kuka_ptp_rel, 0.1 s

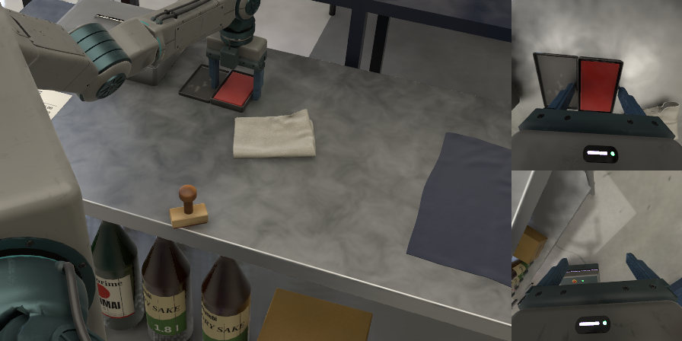R joints 42 0 52 0 -94 0, 724 -240 35, 0 0 -100, 0 -100 0, 110. L joints 37 35 42 27 -85 17, 610 639 18, 0 0 -100, 67 -74 0, 82. Torso joints 831. Camera 86 -509 975, 33 65 -69, 90 -42 3

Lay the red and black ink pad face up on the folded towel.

R: PTP_REL {A1 0.02, A2 0.00, A3 -0.06, A4 0.00, A5 0.03, A6 0.00}
L: PTP_REL {A1 0.04, A2 -0.02, A3 -0.07, A4 -0.03, A5 0.02, A6 -0.02}
L: GRIP(62.3)
